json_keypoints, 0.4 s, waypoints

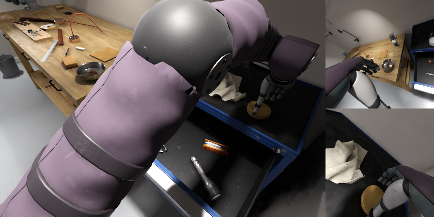R 514 -760 1005, 0 0 -100, 75 -66 0, 96, tips 15 -15 140, 21 96 141, 4 97 141, -12 97 136, -27 100 121. L 487 -53 1307, 0 0 -100, -100 0 0, 114, tips 15 24 137, 21 -109 141, 4 -109 141, -13 -110 136, -28 -111 118. Camera 64 -386 1397, 73 -3 -68, -3 -100 2
{"right": {"points": [514.0, -760.7, 1124.8, 470.5, -722.1, 1004.9, 557.6, -798.8, 1004.8], "thumb": [15.3, -14.6, 140.2], "index": [20.9, 96.2, 140.6], "middle": [4.1, 96.7, 140.5], "ring": [-12.4, 97.2, 135.8], "little": [-27.1, 99.5, 121.0]}, "left": {"points": [487.2, -53.4, 1427.4, 419.8, -53.4, 1307.6, 554.0, -53.3, 1307.3], "thumb": [15.1, 24.4, 137.4], "index": [21.0, -109.2, 140.6], "middle": [4.0, -109.3, 140.5], "ring": [-12.5, -110.0, 135.9], "little": [-28.1, -111.1, 118.1]}}

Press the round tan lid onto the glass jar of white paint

{"right": {"points": [512.9, -760.9, 1102.5, 470.6, -723.3, 982.6, 555.4, -797.9, 982.5], "thumb": [15.3, -13.2, 139.8], "index": [20.9, 95.3, 140.6], "middle": [4.0, 94.8, 140.6], "ring": [-12.4, 97.0, 135.9], "little": [-27.1, 99.1, 120.7]}, "left": {"points": [487.2, -53.4, 1427.3, 419.9, -53.5, 1307.4, 554.1, -53.3, 1307.2]}}
